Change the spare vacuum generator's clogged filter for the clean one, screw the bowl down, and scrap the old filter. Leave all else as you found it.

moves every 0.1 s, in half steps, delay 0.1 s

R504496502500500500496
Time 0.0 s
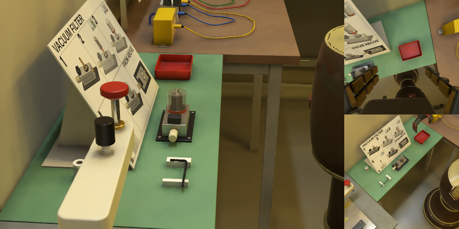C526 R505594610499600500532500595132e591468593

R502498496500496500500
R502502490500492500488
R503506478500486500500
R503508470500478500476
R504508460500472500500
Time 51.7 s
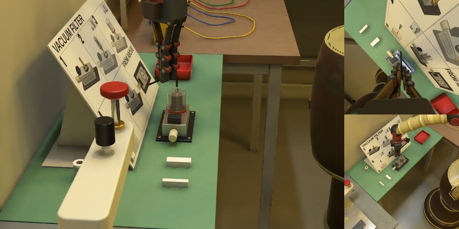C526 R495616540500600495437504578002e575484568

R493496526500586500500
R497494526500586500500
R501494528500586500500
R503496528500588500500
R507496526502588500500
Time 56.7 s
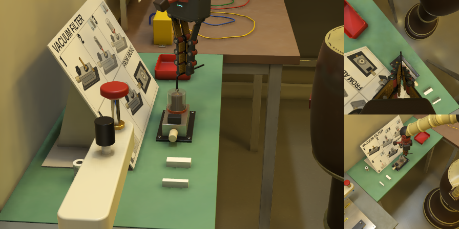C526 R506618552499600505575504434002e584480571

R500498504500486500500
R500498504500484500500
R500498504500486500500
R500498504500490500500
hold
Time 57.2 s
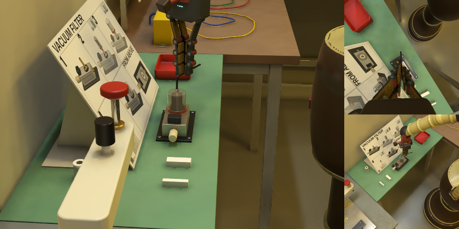C526 R506618552498600504582504443002e584481572

hold
R502498502500496500500
R500498504500488500500
R498498504500480500500
R496498506502476500500
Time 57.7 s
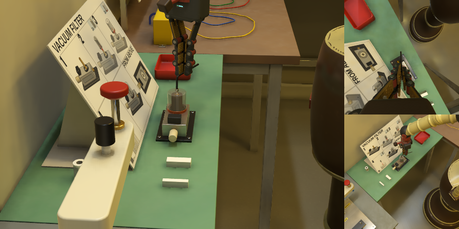C526 R505618553498600504586504449002e584481572

R494498506502468500500
R492498508500462500500
R492498508500460500500
R490498506500460500500
R490496504502460500500
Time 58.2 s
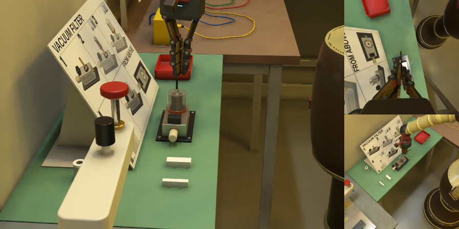C526 R503618554497600503598503478002e582481572

R490496504502460502500
R490498504500460502500
R492498504500458502500
R490498502500458500500
R490498500502460500500
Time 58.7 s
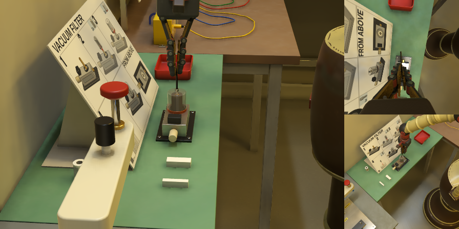C526 R500618554496600502599504514002e581482573

R490498500502460500500
R492498498502460502500
R492498498500460502500
R492498498500460502500
R492498496500458500500
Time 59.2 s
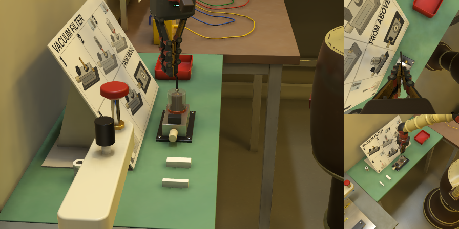C526 R497618553496600500588504547002e579483573

R492498496502458500500
R492498494502460500500
R494498494500460502500
R494498494500460502500
R494498492500460502500
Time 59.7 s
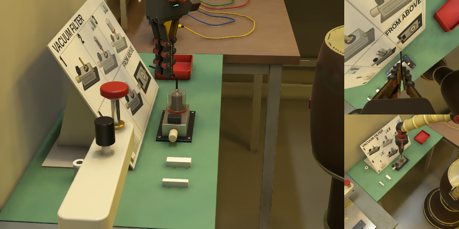C526 R495618551496600499566504575002e577483572

R494498492500460500500
R496498490500458500500
R496498490500458502500
R496496490500460502500
R499498488500460502500
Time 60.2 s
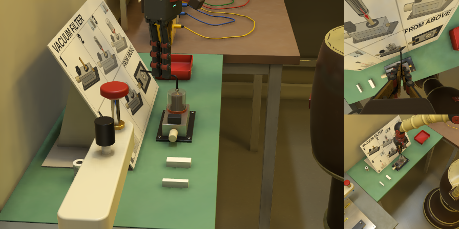C526 R493618549496600498536503593002e575484571

R499498488500460500500
R501498488498460500500
R501498488498460500500
R503498488498460502500
R503498488500460502500
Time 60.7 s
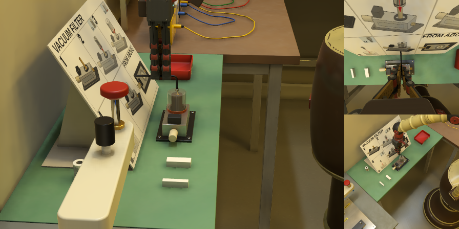C526 R493618546498600496501504600002e574485570

R505498488500460502500
R504498490500458500500
R506496490498458500500
R506496490498460500500
R506496490500460502500
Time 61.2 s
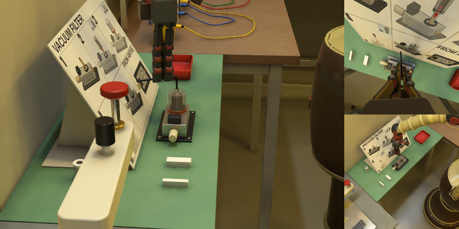C526 R493618543499600495466504594002e574485569

R508496490500460500500
R508496490500460500500
R510498490500460500500
R510498490500458500500
R510498492498458500500
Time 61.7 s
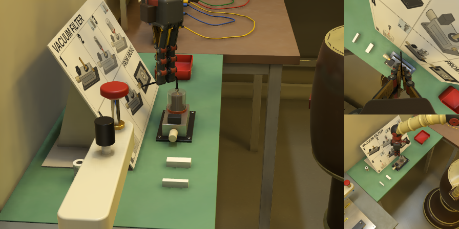C526 R495618541500600496435503576002e574486567

R510498492498460500500
R512498493498460500500
R514498495500460500500
R514496495500462500500
R510496498500476500500
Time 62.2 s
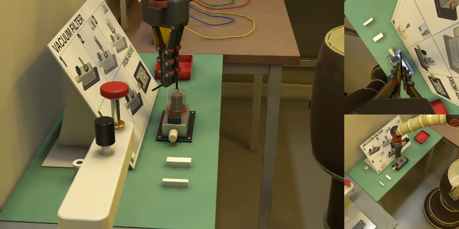C526 R497618539502600496413504550002e575485566

hold
hold
R508496500500484500500
R512496499500468500500
R514498497500460500500
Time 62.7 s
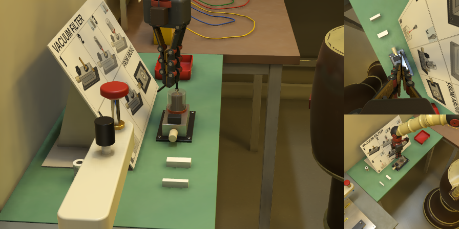C526 R498618538502600496407504536002e576485566

R516498499500460500500
R516498499500458500500
R516498501500458500500
R516498501500460498500
R516498503500460498500
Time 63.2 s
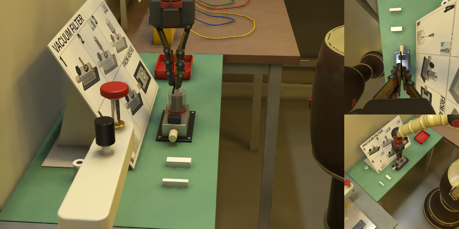C526 R501618538504600497400504502002e577484566

R516498503500460500500
R514498503500460500500
R514498505500460500500
R514498505500458500500
R516500507500458500500
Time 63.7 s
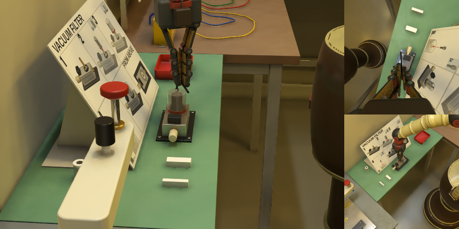C526 R504618538505600498406504467002e578483566

R514500507500460500500
R514500509500460500500
R514500509500460500500
R512500509500460500500
R512500511500460500500
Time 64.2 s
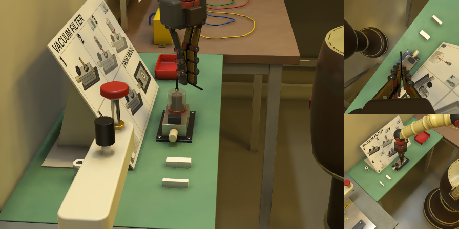C526 R506618539504600500423503436002e580482566

R512500511500460498500
R512500511500458500500
R509500512502458500500
R509498512500460500500
R507498514500460498500
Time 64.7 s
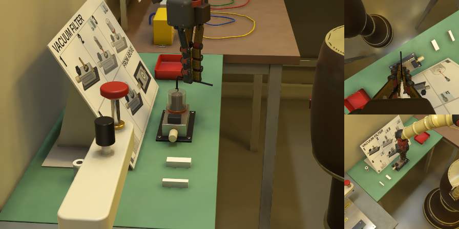C526 R508618542504600502451504413002e582482567

R507498514500460500500
R507498514500460500500
R507498514500460500500
R505498512500464500500
R504498510502472500500
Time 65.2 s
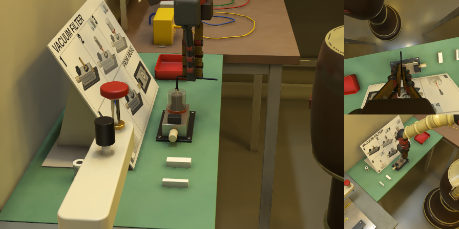C526 R509618544503600503483503401002e583481568

R504498508502480500500
R504498506500484500500
Re500516500
hold
hold
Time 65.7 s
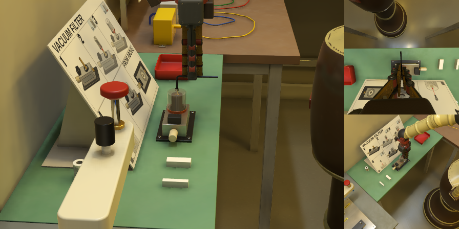C526 R509618545503600503495503400002e584481569

hold
R502496500500506500500
R502496498500512498500
R502492498500514498500
R502490498500512500500
R502486498500514502500
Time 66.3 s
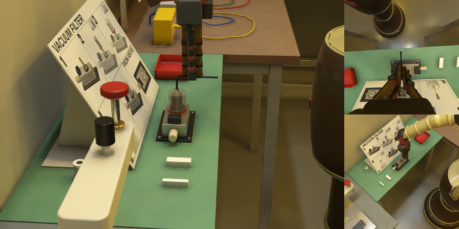C526 R509618545504600503488503401002e584481569

R502486494502520502500
R498488490502534500500
R497492486500544500500
R497496488498544500500
R500498492500538500500
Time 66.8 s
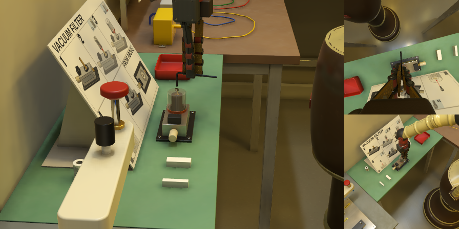C526 R508616543504600503463504407002e584481568

R498498494500540500500
R494496490500550500500
R489496487500566500500
R485496485500580500500
R481496487500586502500
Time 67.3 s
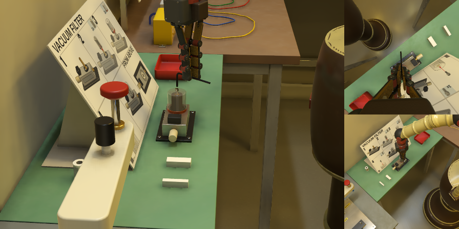C526 R506616540505600501426504433002e581482567

R480498491500586502500
R480496495500586502500
R478496497498586500500
R478496501498586500500
R478496505500586500500
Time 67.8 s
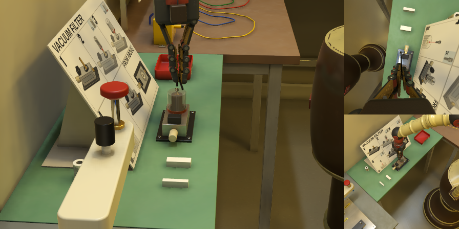C526 R501616538504600497400504502002e577484566

R478496509500588502500
R479496513500588502500
R481494515500586500500
R485494517500586500500
R487496521500586500500
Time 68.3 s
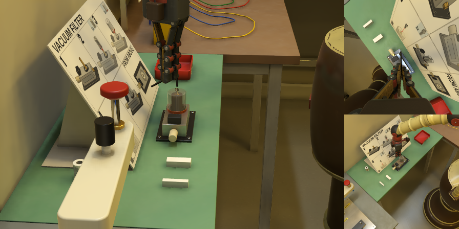C526 R495616540501600495428504569002e575485568

R491496524500586500500
R493496526500586500500
R497496526500588500500
R501498528500588500500
R505496528502586500500
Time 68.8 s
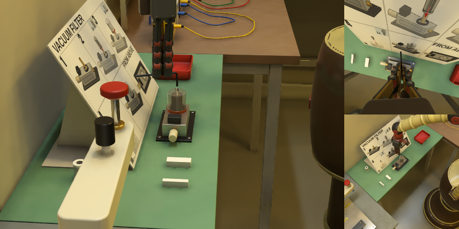C526 R493616546498600496496504600002e575484570

R509498524502586500500
R511498523500586502500
R517498521500586500500
R519496521500586500500
R521494519500588500500
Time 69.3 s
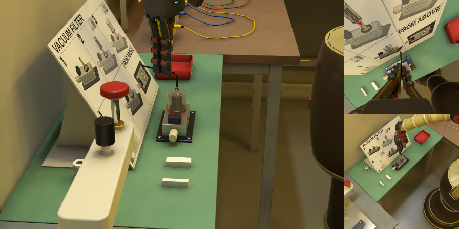C526 R495616551496600499564504576002e578482572

R523496515500588500500
R526496511500586500500
R526496507500586500500
R528498503500586500500
R528496501500588500500
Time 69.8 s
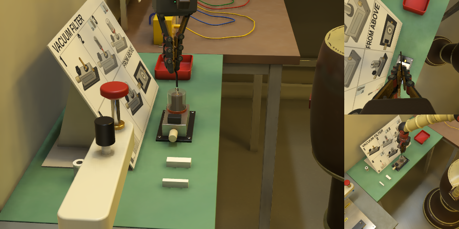C526 R500616554496600502599504512002e582480573

R530498497500588500500
R528498495500584500500
R524500491500574500500
R518498491500564498500
R514500493500548498500
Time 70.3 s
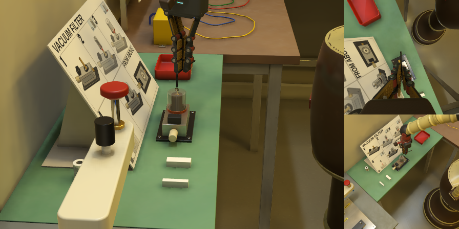C526 R506617552498600505583504445002e584479572

R510498494500534500500
R508498498500520500500
Re504512502
hold
hold
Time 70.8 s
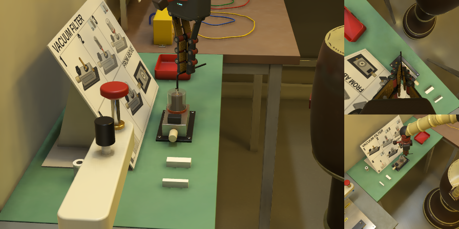C526 R507617552500600505569504428002e585480571

hold
R500498500
hold
R500498500500498502500
R502498502500496502500
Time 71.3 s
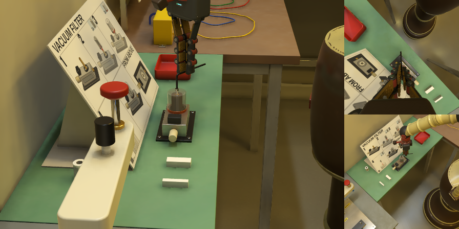C526 R507617551500600505569504428002e585480571

R502496502
hold
hold
hold
R504498502
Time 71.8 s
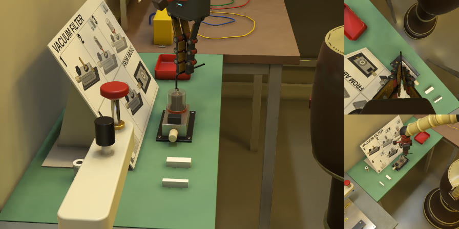C526 R506617551499600505571504429002e585480571

R504500502
R502500502500498500500
R502500502500496500500
R500500502500492500500
R500502504500488500500
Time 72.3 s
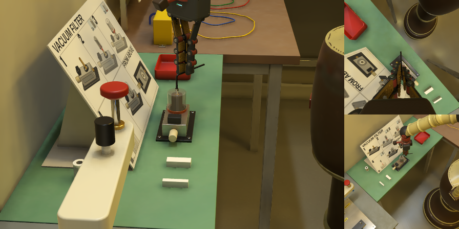C526 R506618552499600505573504431002e584480571

R498502504500484500500
R498502504500484500500
R498498504500484500500
R498498504500486502500
hold
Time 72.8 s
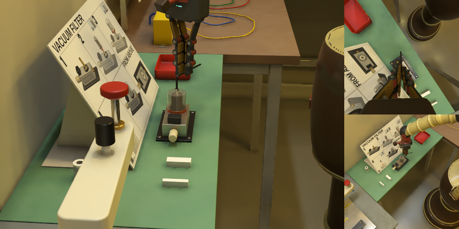C526 R506618552499600505581503442002e584481572

hold
R502498500500500500500
hold
hold
R500498502500494500500
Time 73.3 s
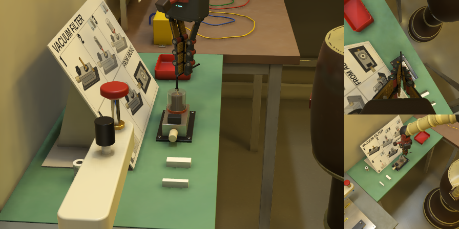C526 R505618552499600505582504443002e584481572

R498498504500488500500
R496498504500482502500
R496498504500476502500
R494498506500468502500
R492496506500462500500
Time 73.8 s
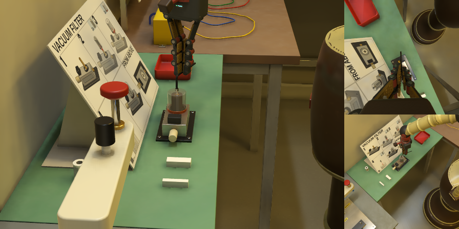C526 R504618553498600505591504458002e583481572

R492498506500460500500
R492498506500460500500
R492498504498460502500
R492498504500458502500
R490498502500458500500
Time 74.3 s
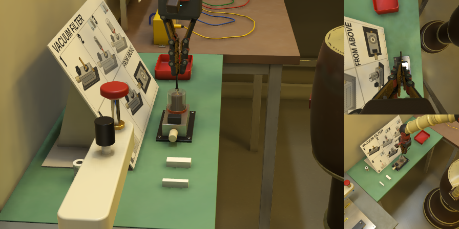C526 R502618554496600503600504492002e582481573

R490498500500458500500
R490498500500460500500
R490498500500460502500
R490498498500460502500
R490498498500460502500
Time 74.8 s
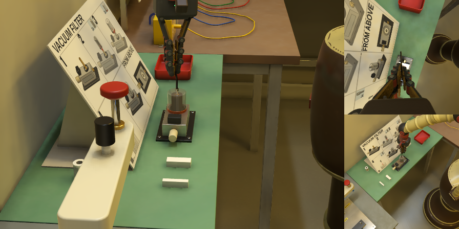C526 R499618554496600502596504527002e580482572

R490498496500460500500
R490498496500460500500
R492500496500460500500
R494500494500460502500
R494498494500460502500
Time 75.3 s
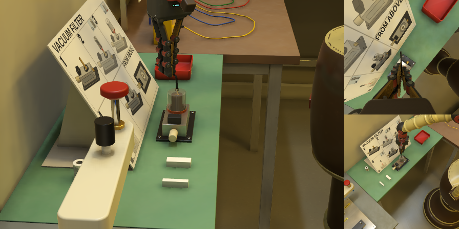C526 R496618552496600500581503559002e578483572

R494498492500460502500
R494500492500460500500
R494498492500460500500
R494498492498458500500
R496498490498458502500
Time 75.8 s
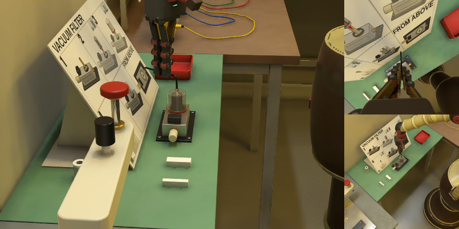C526 R494618550496600499555503583002e576484571

R498498490500460502500
R498498490500460502500
R498498490500460500500
R498500490500460500500
R500498490500460500500
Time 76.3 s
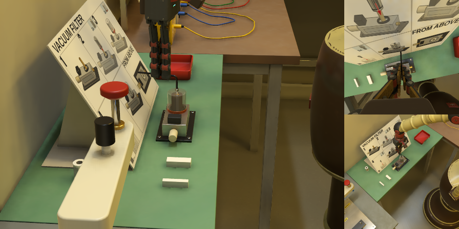C526 R493618548497600497523503597002e575485570

R500498490500460502500
R503498488500458502500
R505498488500458502500
R505498488498460500500
R505498488498460500500
